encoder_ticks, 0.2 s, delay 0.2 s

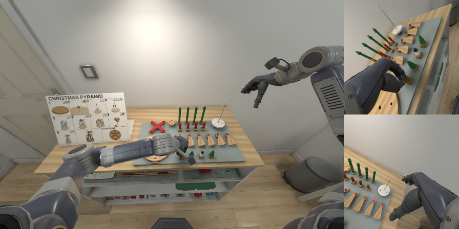R joints 59 87 -53 77 77 -87 16, 569 -358 313, 0 17 -98, 100 -1 0, 96, tips 15 -12 123, 21 106 124, 4 106 125, -13 107 122, -28 104 102. L joints 22 59 -88 107 34 -75 47, 422 -44 67, 0 1 -100, -81 58 0, 0, tips 16 -45 121, 23 -55 124, 6 -54 123, -10 -42 57, -22 -41 52. Torso joints 625. Base. Camera 117 -1 613, 74 1 -67, 1 -100 0
2724,3040,1449,2919,2924,1058,2227,96,15,-12,123,21,106,124,4,106,125,-13,107,122,-28,104,102,2301,2723,1048,3268,2436,1195,2584,0,16,-45,121,23,-55,124,6,-54,123,-10,-42,57,-22,-41,52,625,0,0,2048

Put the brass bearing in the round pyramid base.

2724,3040,1449,2919,2924,1058,2227,96,15,-12,123,21,106,124,4,106,125,-13,107,122,-28,104,102,2303,2715,1041,3265,2425,1201,2587,0,15,-40,124,24,-52,125,6,-52,125,-10,-41,66,-21,-39,60,624,0,0,2048
